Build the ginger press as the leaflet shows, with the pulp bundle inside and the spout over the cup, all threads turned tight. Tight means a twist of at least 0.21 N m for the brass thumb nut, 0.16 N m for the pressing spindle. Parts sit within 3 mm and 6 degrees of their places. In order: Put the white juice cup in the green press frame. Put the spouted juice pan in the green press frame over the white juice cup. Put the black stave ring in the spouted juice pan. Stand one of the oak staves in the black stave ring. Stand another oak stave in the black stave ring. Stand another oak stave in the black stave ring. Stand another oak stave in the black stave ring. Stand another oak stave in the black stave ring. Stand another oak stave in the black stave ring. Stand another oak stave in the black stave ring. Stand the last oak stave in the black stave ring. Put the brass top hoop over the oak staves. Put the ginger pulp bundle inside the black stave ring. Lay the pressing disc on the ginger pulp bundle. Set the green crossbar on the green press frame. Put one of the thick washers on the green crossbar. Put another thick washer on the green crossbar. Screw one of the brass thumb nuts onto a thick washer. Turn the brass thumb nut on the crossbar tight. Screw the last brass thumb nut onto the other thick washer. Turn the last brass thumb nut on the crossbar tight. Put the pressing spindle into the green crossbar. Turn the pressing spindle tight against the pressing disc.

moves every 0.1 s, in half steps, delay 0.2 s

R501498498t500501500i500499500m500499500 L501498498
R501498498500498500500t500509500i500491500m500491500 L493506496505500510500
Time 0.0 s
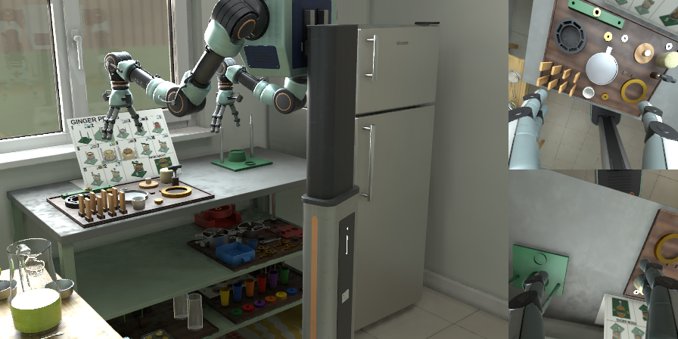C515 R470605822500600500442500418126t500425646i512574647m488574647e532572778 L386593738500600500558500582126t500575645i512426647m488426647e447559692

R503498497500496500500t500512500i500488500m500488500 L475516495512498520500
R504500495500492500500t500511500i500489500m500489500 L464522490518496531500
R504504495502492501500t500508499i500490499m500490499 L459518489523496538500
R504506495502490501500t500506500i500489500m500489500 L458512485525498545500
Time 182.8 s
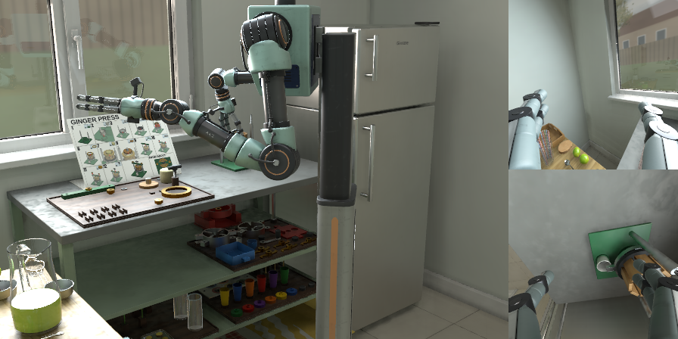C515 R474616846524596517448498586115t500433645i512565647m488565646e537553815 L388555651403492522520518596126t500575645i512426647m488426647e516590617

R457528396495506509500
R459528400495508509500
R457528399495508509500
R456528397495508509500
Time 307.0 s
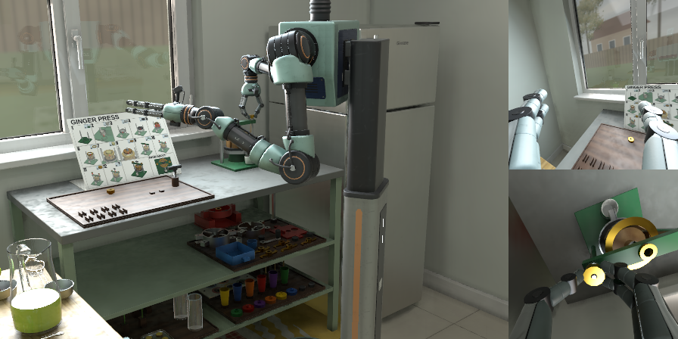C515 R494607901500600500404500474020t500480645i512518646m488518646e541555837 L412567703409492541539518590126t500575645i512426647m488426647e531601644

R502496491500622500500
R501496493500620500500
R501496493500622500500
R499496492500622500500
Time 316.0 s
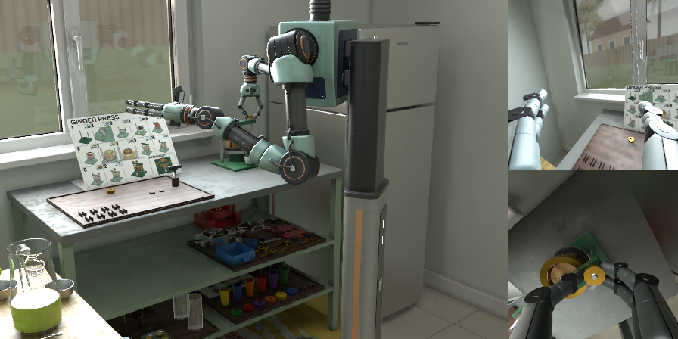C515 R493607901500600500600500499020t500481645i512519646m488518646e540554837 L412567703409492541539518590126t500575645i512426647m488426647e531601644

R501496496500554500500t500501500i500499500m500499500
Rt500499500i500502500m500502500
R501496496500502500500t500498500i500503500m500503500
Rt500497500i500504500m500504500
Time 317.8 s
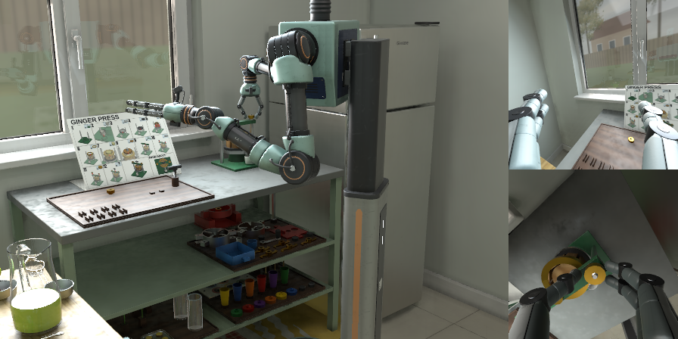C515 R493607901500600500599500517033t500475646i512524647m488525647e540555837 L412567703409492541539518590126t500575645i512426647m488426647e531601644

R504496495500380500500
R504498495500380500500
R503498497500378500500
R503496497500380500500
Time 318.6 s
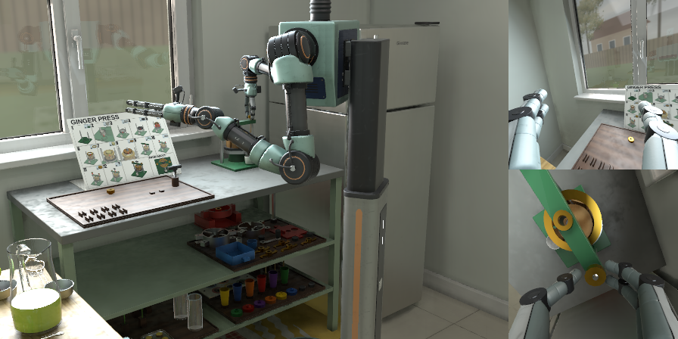C515 R494607901500600500469500595033t500475646i512524647m488525647e541555837 L412567703409492541539518590126t500575645i512426647m488426647e531601644

R503498497500378500500
R501498498500380500500
R503498500500378500500
R501496498500378500500
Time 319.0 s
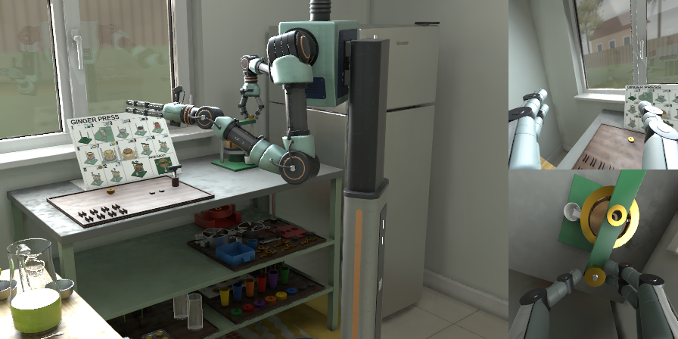C515 R494607901500600500408500539033t500475646i512524647m488525647e541555837 L412567703409491541539518590126t500575645i512426647m488426647e531601644

R501496498500378500500
R500496497500376500500
R500496497500384500500t500505500i500495500m500496500
R500496497500426500500t500511500i500489500m500489500
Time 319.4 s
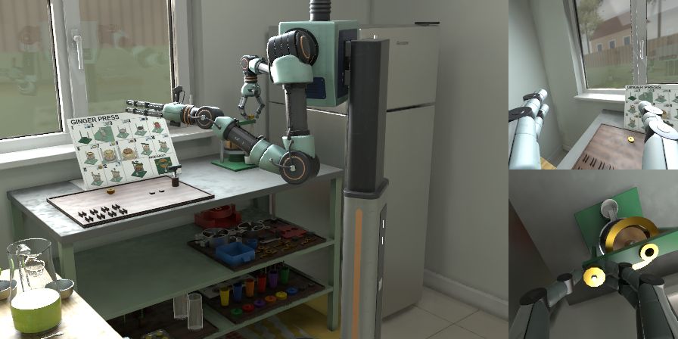C515 R494607901501600500410500456033t500475646i512524647m488525647e541554837 L412567703409492541539518590126t500575645i512426647m488426647e531601644

R501496498500470500500t500508497i500493498m500494498
Rt500518493i500487495m500487496
R501498496t500527485i500480490m500481491
Rt500529485i500478490m500479491
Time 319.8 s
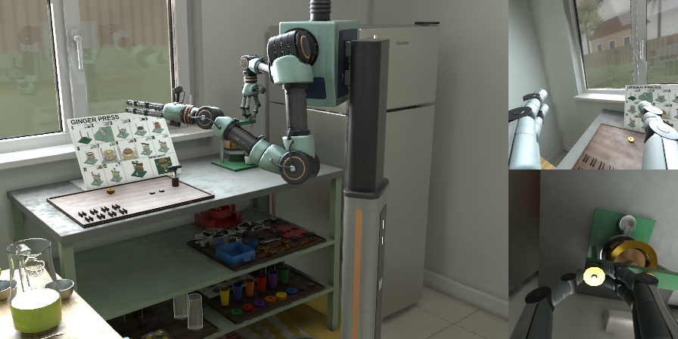C515 R494607901501600500438500422022t500480646i512519647m488519646e540554837 L412567703409491541539518590126t500575645i512426647m488426647e531601644

Rt500529485i500477491m500478491
hold
hold
R501496496502548501500
R502496494502596501500
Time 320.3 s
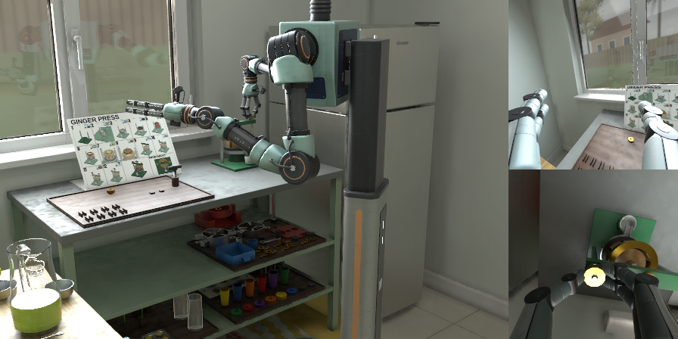C515 R494607902501600500438500422019t500482644i512517646m488518645e540554837 L412567703409491541539518590126t500575645i512426647m488426647e531601644

R502496494500620500500
R502496494500620500500
R502496494500622500500
R502496494500622500500
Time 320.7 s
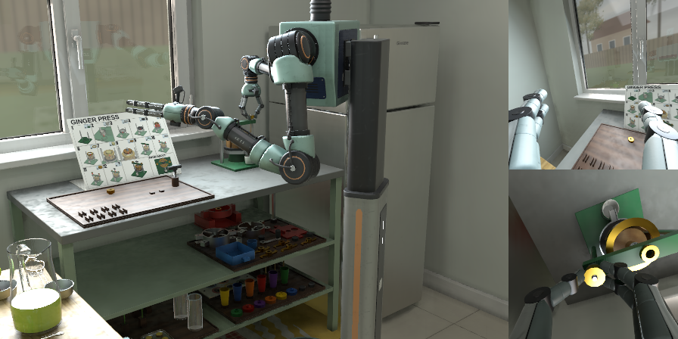C515 R494607901500600499404500474019t500482644i512517646m488518646e541554837 L412567703409491541539518590126t500575645i512426647m488426647e531601644

R502496494500620500500
R501496493500622500500
R500496494500622500500
R500496494500624500500
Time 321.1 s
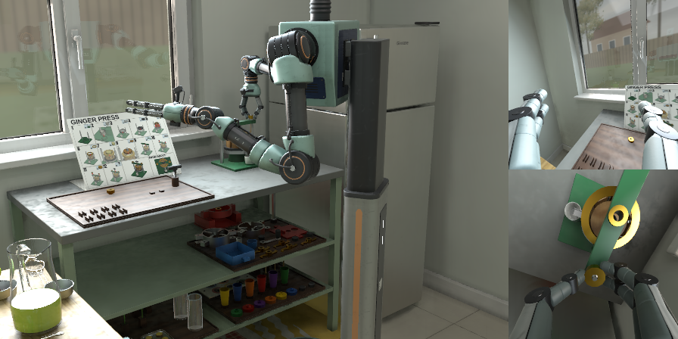C515 R494607901500600500417500555019t500482644i512518646m488518646e541555837 L412567703409492541539518590126t500575645i512426647m488426647e531601644

R501496496500608500500
R501496496500580500500
R502496494500560500500
R502496494500552500500
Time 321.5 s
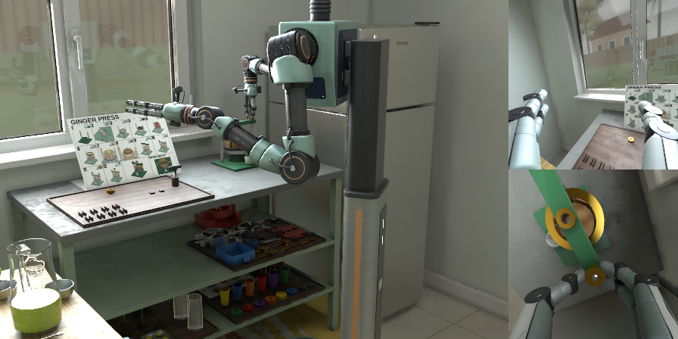C515 R494607901499600500473500596019t500482644i512518646m488518646e541555837 L412567703409492541539518590126t500575645i512426647m488426647e531601644

R502496494500550500500
R502494494498548499500
R502496494498548499500
R502496494500550500500
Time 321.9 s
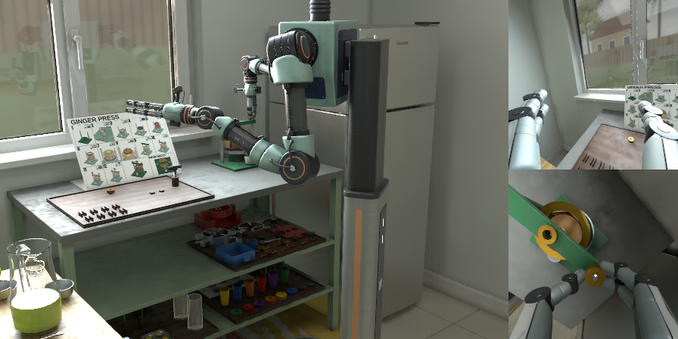C515 R493607901499600500517500599019t500482644i512518646m488519646e542556837 L412567703409492541539518590126t500575645i512426647m488426647e531601644

R502494494500550500500
R502496494500548500500
R502496494500548500500
R502494494500550500500
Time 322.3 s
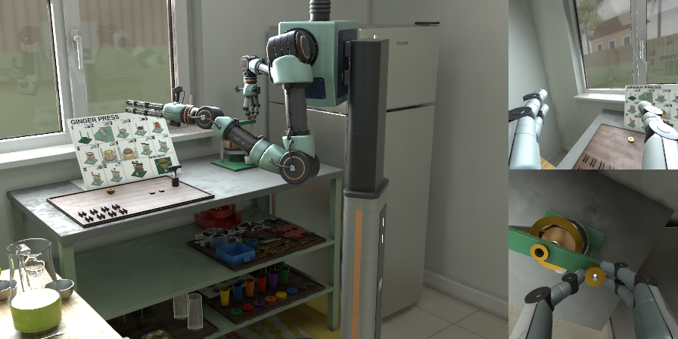C515 R493607901500600500549500587019t500482644i512518646m488519646e541555837 L412567703409492541539518590126t500575645i512426647m488426647e531601644

R502494494500544500500i500477489m500477490
R502496494500532500500
R502496494500520500500
R502494494500518500500
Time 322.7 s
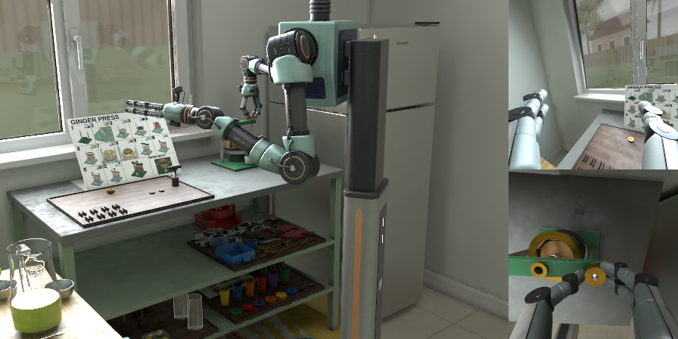C515 R493607901500600501574500567019t500482644i512518646m488519646e541555837 L412567703409492541539518590126t500575645i512426647m488426647e531601644

R502494494500516500500
R502494494500516500500
R502494494499516502500
R502494494499518502500
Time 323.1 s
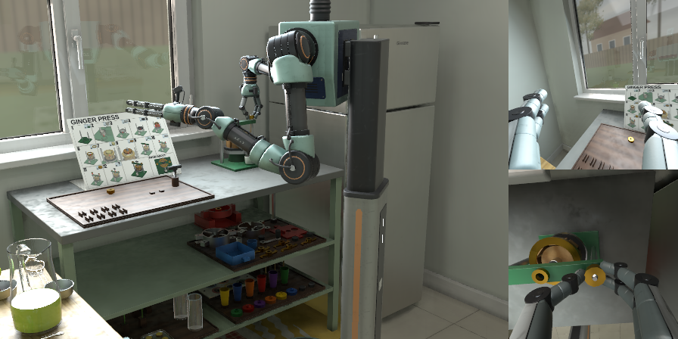C515 R493607901500600501581500558019t500482644i512518646m488519646e541555836 L412567703409492541539518590126t500575645i512426647m488426647e531601644

R502494494500518500500
R502496494500494500500
hold
hold
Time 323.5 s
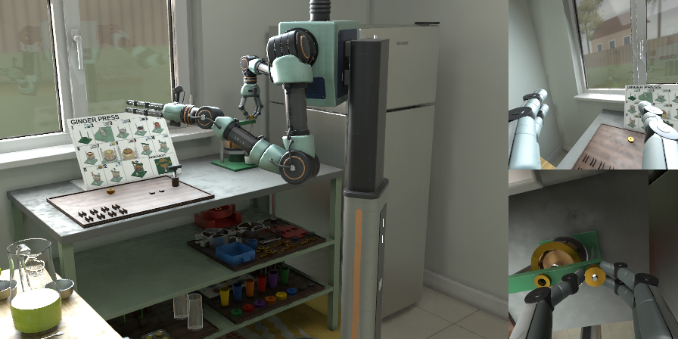C515 R493607901500600500587500549019t500482644i512517646m488519646e541555837 L412567703409492541539518590126t500575645i512426647m488426647e531601644

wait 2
Rt500516493i500487495m500487495
Rt500502500i500499500m500499500
Rt500499500i500501500m500501500
Rt500498500i500502500m500502500
Rt500497500i500503500m500503500
Rt500497500m500503500
Ri500502500
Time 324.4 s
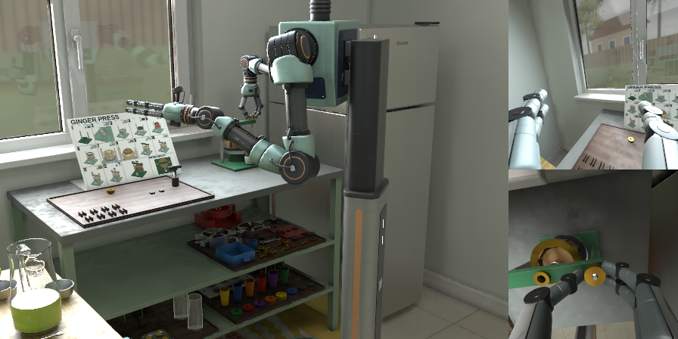C515 R493607901499600500584500554024t500480645i512521646m488521646e541555837 L412567703409491541539518590126t500575645i512426647m488426647e531601644

Rm500501500
hold
Rt500498500i500501500m500501500
R503486497i500502500
R503468497t500498500
R501454496m500501500
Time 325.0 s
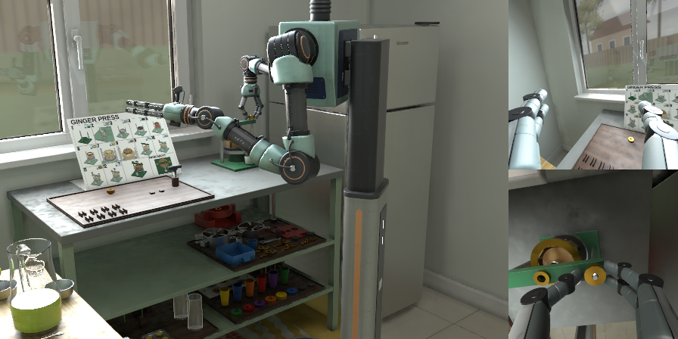C515 R493607901499600500584500554030t500477645i512523646m488523646e541555837 L412567703409492541539518590126t500575645i512426647m488426647e531601644

R498456493500496500500t500499500
R492464485501486498500
R478468473501468498500
R470470464500456500500
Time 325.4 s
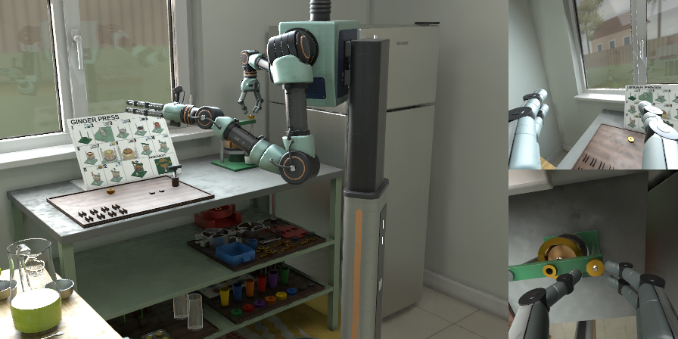C515 R493600900499600500583501555033t500475645i512525647m488525646e541553837 L412567703409491541539518590126t500575645i512426647m488426647e531601644

R467474459498452499500
R474484465498464499500
R486490480500480500500
hold
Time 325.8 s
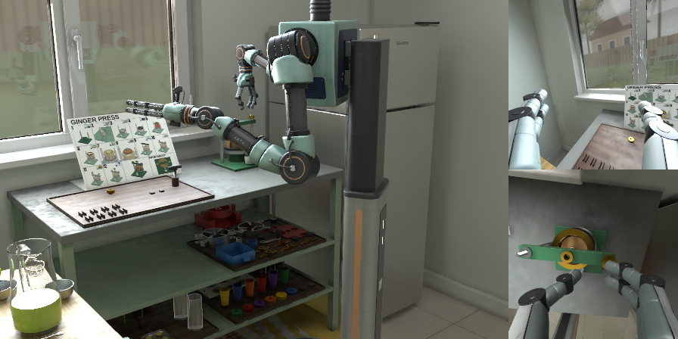C515 R488595895500600500566500575033t500474645i512525647m488525646e538554836 L412567703409492541539518590126t500575645i512426647m488426647e531601644

hold
hold
hold
B501501503
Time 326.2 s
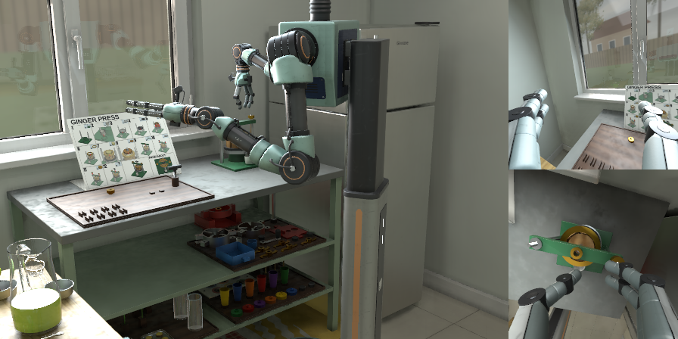C515 R485594892500600500559500581033t500474645i512525647m488525646e537555835 L412567703409491541539518590126t500575645i512426647m488426647e531601644

B506506512
B514513526
B522520541
B528527554
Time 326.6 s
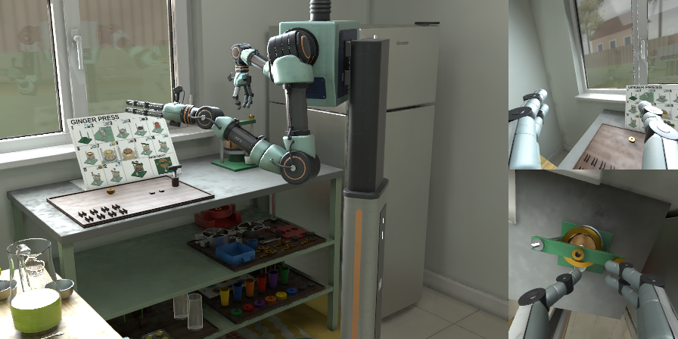C515 R484594892500600500558500581033t500474645i512525647m488525646e535555834 L412566702409491540538518591126t500575645i512426647m488426647e530601643

B533533565
B536537572
B537538575
B538540578
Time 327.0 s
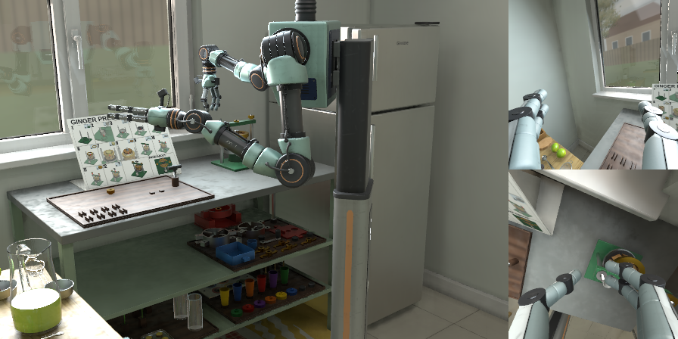C515 R450594876500600500548500588034t500474645i512525647m488525646e503555823 L402566678404491528526518595126t500575645i512426647m488426647e526601633

B537538575
B534534568
B530530562
B524524550
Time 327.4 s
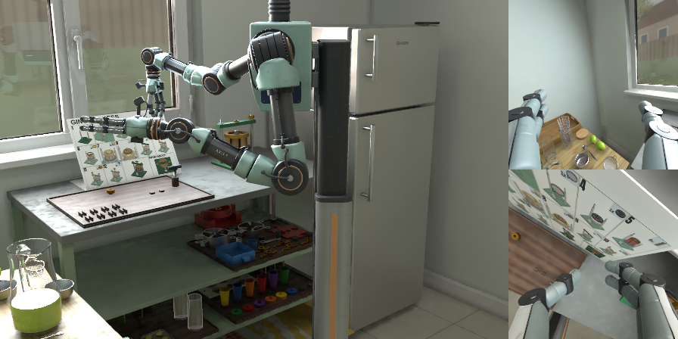C515 R391594833500600500526500597034t500474645i512525647m488525646e460555799 L391567629400492505503518598126t500575645i512426647m488426647e523601618

B518518537
B511510521
hold
hold
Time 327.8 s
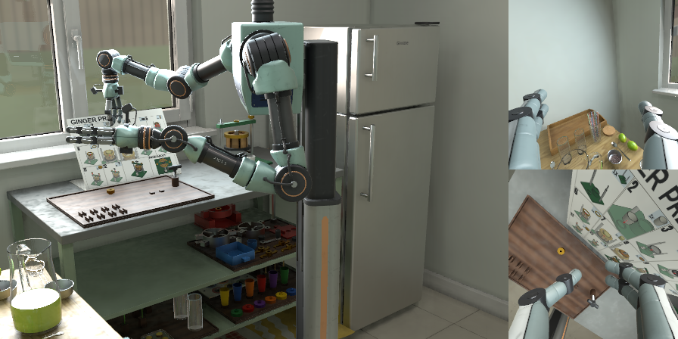C515 R360594800500600501511499599034t500474645i512525647m488525646e434555777 L390567598401492490489517598126t500575645i512426647m488426647e524601607

R505500507
hold
hold
hold
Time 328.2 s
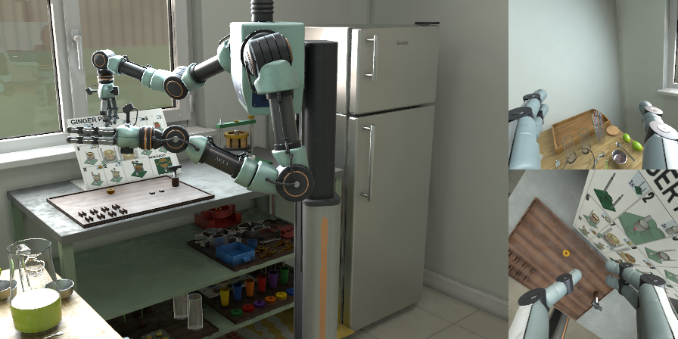C515 R358594798500600500510500600034t500474645i512525647m488525646e432555775 L392566596401491489487518598126t500575645i512426647m488426647e524601606

hold
hold
hold
hold
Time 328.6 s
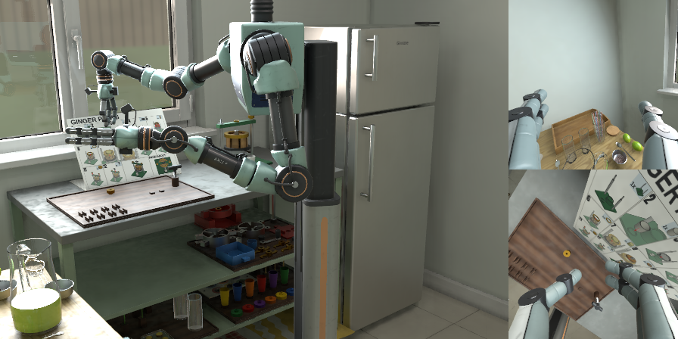C515 R357594797500600500510500600034t500474645i512525647m488525646e432555774 L391567596401492489487518598126t500575645i512426647m488426647e523601606

R505532478500480500500
R506568453500458500500
R509598434500442497500
R511608428498436499500
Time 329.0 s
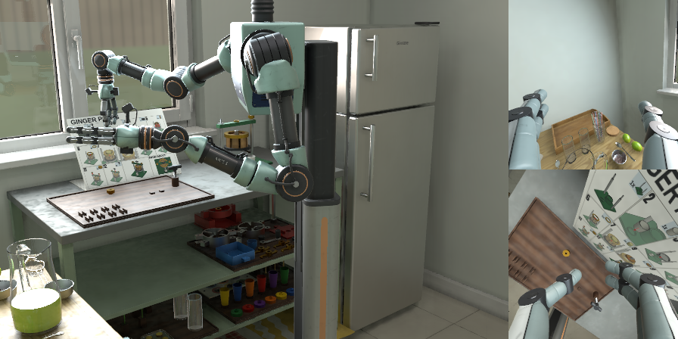C515 R358596797500600500505500600034t500474645i512525647m488525646e432556774 L391566597401491489487518598126t500575645i512426647m488426647e523601606

R515614426500436500500
R515614429499438502500
R515616429499440502500
R515614436499444502500
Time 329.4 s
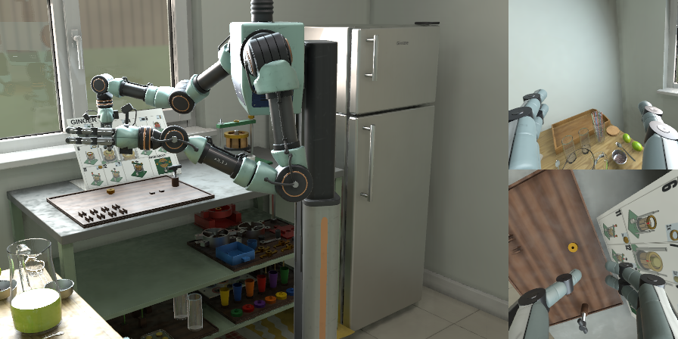C515 R360618783501600500463500593034t500474645i512525647m488525646e437569768 L391567596401492489487518598126t500575645i512426647m488426647e523601606

R513600451500458503500
R509576471500474503500
R504542485
R504514495500496500500
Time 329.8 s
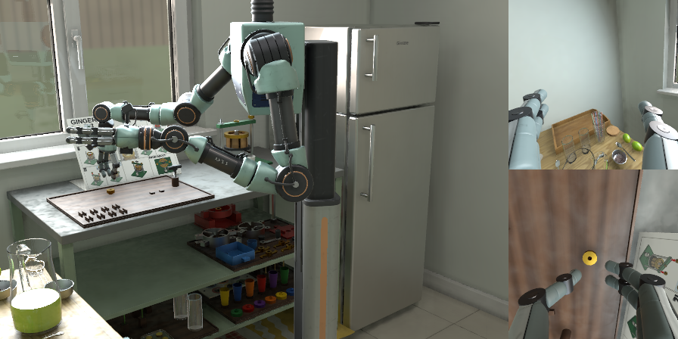C515 R362641770501600500431500572034t500474645i512525647m488525646e441578759 L391567596401492489487518598126t500575645i512426647m488426647e523601606

hold
hold
hold
hold
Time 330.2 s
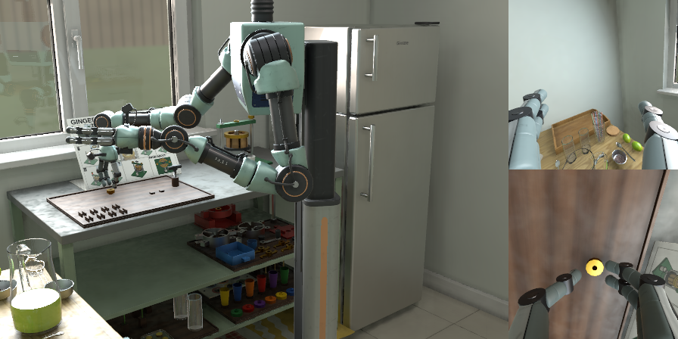C515 R363647768500600500427500568034t500474645i512525647m488525646e441579758 L391567597401491489487518598126t500575645i512426647m488426647e523601606

R502498501
hold
R500498500
hold
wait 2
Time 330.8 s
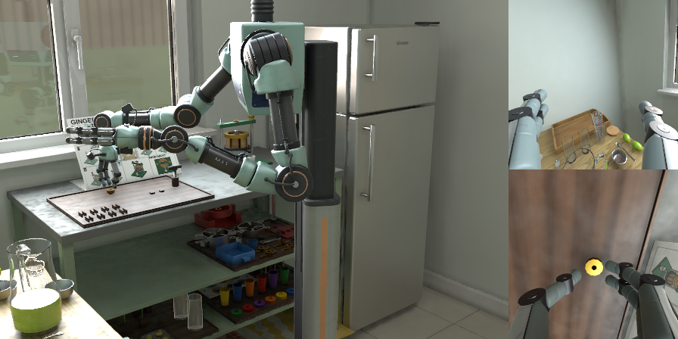C515 R362647769500600500427500568034t500474645i512525647m488525646e441578758 L391567596401492489487518598126t500575645i512426647m488426647e523601606

R504510498
R503524497
R503528497
R501520498
R503512500
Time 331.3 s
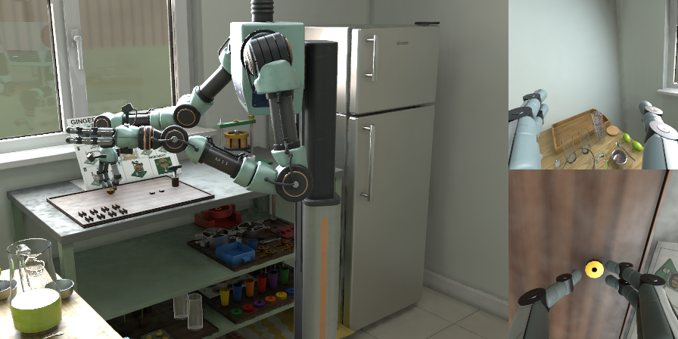C515 R363650768500600500427500568034t500474645i512525647m488525646e440578757 L391567596401491489487518598126t500575645i512426647m488426647e523601606

R503506500
hold
hold
hold
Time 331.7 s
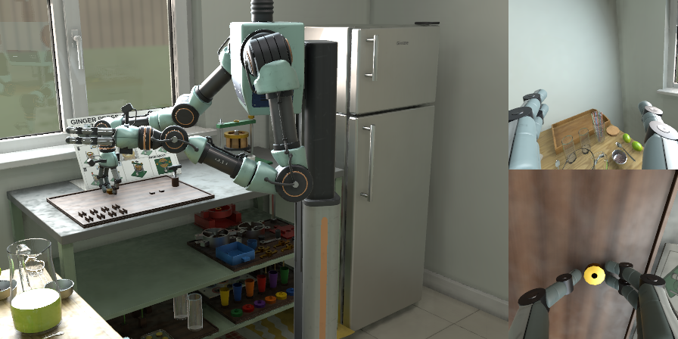C515 R362653768500600500427500568034t500474645i512525647m488525646e439578756 L391567596401492489487518598126t500575645i512426647m488426647e523601606

Rt500508500i500492500m500492500
Rt500502500i500498500m500499500
Rt500510497i500492498m500493498
Rt500499500i500495500m500496500
hold
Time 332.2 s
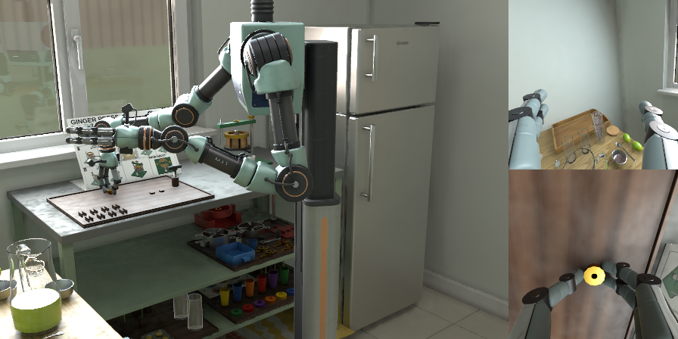C515 R362653768500600500427500568026t500478645i512521647m488521646e439578756 L391567596401492489487518598126t500575645i512426647m488426647e523601606

Rt500506498i500495498m500496499
Rt500518493i500490496m500490496
Rt500526488i500484493m500485493
Rt500523490m500484494
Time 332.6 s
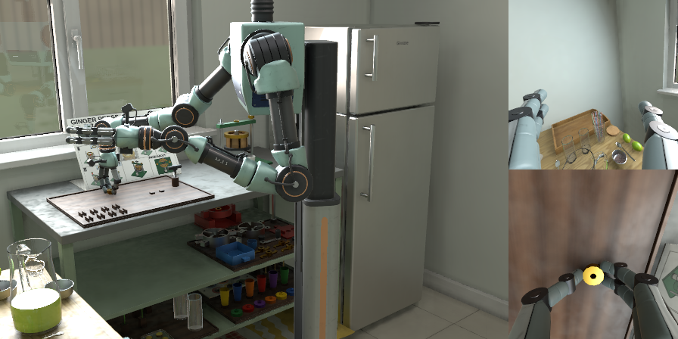C515 R362653768500600500427500568023t500479645i512518646m488519646e439578756 L391567596401491489487518598126t500575645i512426647m488426647e523601606

R503492500t500522490i500482493m500482493
R503480500
R502462501500494500500
R500442503500482500500
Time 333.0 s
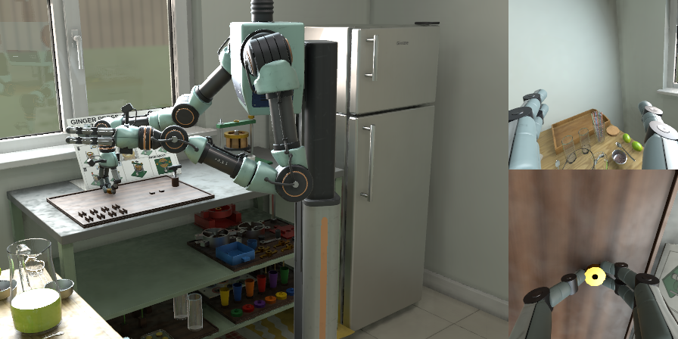C515 R362653768500600500427500568020t500482644i512518646m488519646e439578756 L391567596401492489487518598126t500575645i512426647m488426647e523601606

R499424507500464500500
R497410513499442502500
R496406517499424502500
R493404520499414502500
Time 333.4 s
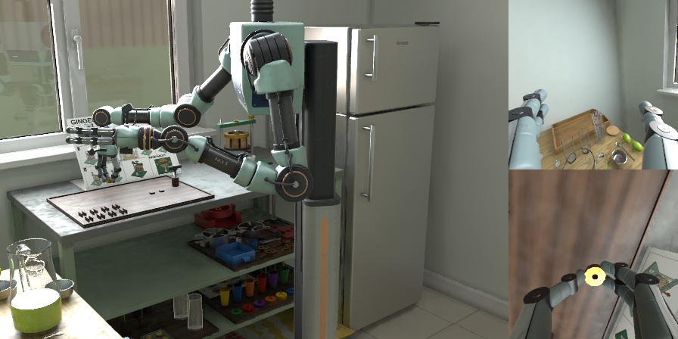C515 R362641769500600500416500554020t500482644i512518646m488519646e441578759 L391567596401491489487518598126t500575645i512426647m488426647e523601606

R493408520499412502500
R495410522500410503500
R499418520502414504500
R499426517502424504500
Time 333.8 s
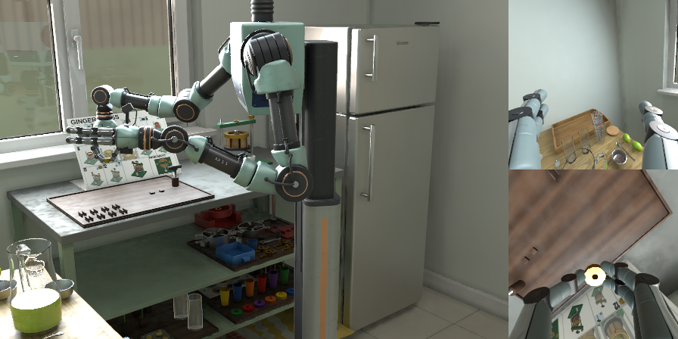C515 R360622774499600499400499497020t500482644i512518646m488519646e440574764 L391567597401491489487518598126t500575645i512426647m488426647e523601606

R500438516503436503500
R499452510502450501500
R500468506502468501500
R503482503500486500500
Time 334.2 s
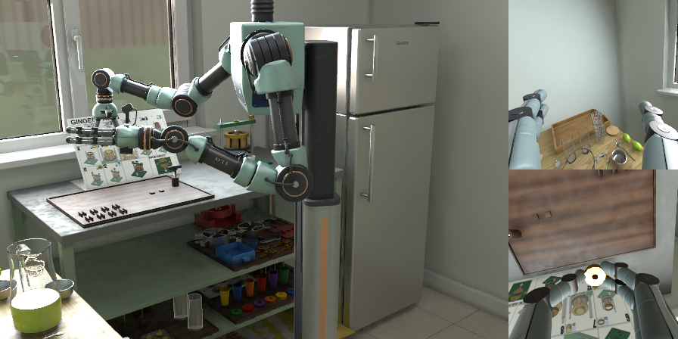C515 R359608777496600499414497449020t500482644i512518646m488519646e438570768 L391567597401491489487518598126t500575645i512426647m488426647e523601606

R503494500
R503498500500500500500
hold
B499499497
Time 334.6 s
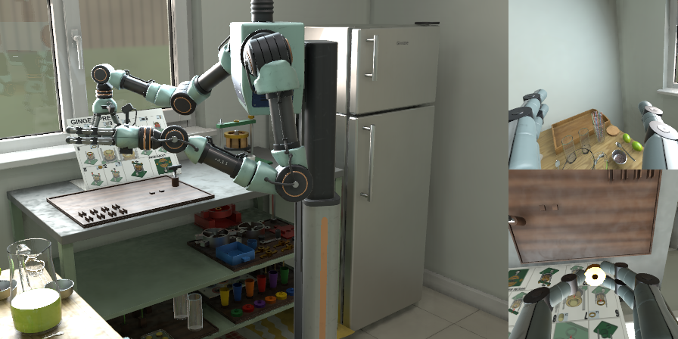C515 R359606778497600499420497440020t500482644i512518646m488519646e438569769 L391567597401492489487518598126t500575645i512426647m488426647e523601606

B496497487
B492494472
B487491456
B483488444
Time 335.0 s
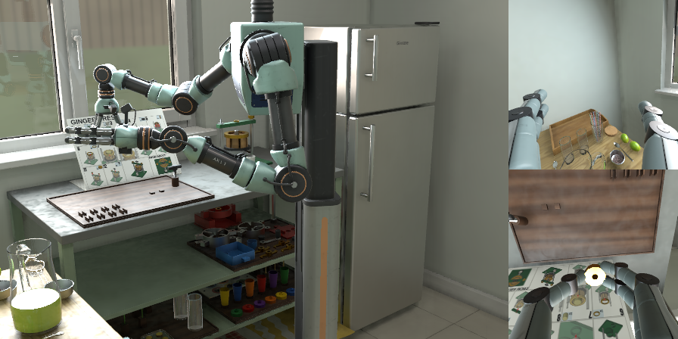C515 R361606780497600499419497441020t500482644i512518646m488519646e439569771 L390567598401492490489518598126t500575645i512426647m488426647e523601607

B479486433
R506496502 B478485428
B476484422
R501496496 B477485424
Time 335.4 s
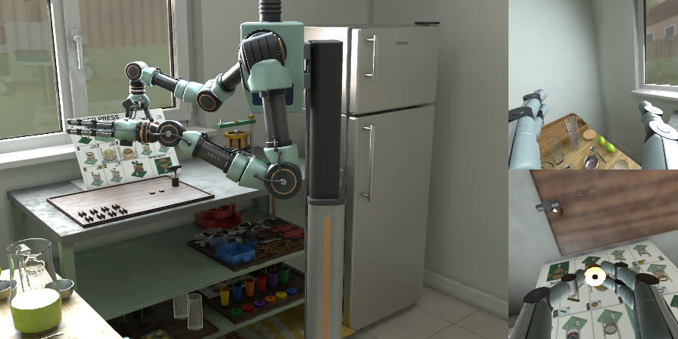C515 R389606813496600500410497456020t500482644i512518646m488519646e460569787 L386567628401491508506518598126t500575645i512426647m488426647e519601612

B477485425
B479486431
B482488442
B486491454
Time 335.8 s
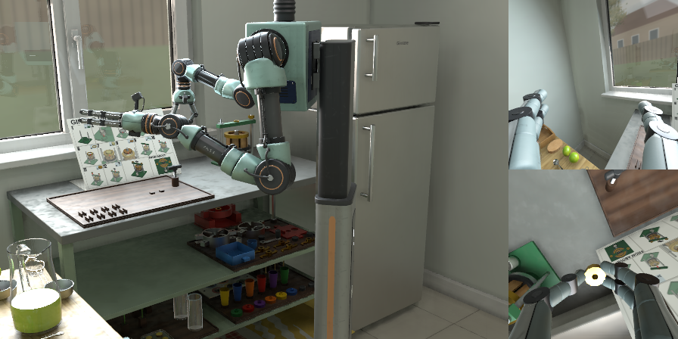C515 R429606844496600500403497477020t500482644i512518646m488519646e494569804 L387567665405491529527518595126t500575645i512426647m488426647e513601621

B491494468
B496497483
hold
hold
